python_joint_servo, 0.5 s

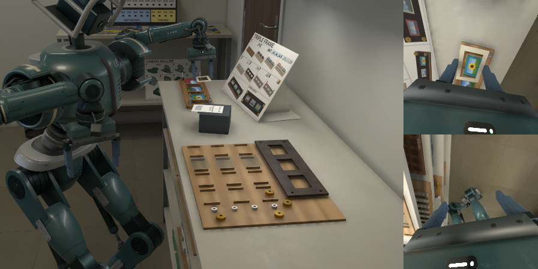R joints 116 72 -98 131 -73 98 -95, 320 -273 940, 0 0 -100, -44 -90 0, 110. L joints 90 135 -75 109 -83 99 -76, 119 605 930, 10 1 -99, -78 -62 -8, 56. Torso joints 280. Base. Camera 1120 -1107 1513, -46 80 -39, 86 51 3
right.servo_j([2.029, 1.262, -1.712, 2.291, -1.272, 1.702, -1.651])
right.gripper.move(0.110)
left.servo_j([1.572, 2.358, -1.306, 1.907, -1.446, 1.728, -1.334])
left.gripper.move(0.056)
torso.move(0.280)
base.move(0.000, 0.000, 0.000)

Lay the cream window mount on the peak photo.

right.servo_j([2.027, 1.262, -1.714, 2.292, -1.275, 1.700, -1.651])
left.servo_j([1.575, 2.381, -1.321, 1.535, -1.504, 1.733, -1.736])
left.gripper.move(0.047)
